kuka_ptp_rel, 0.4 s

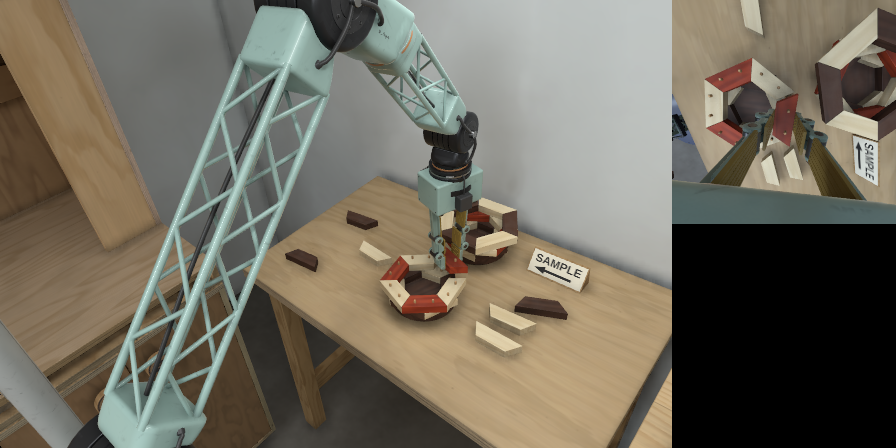R joints -4 40 100 0 40 -66, 816 57 119, 0 0 -100, 94 -34 0, 37. Torso joints 155. Base. Camera 44 -459 927, 52 62 -60, 70 -71 -13

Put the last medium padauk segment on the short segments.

PTP_REL {A1 -0.11, A2 1.15, A3 0.90, A4 0.01, A5 -2.07, A6 0.09}
GRIP(27.9)
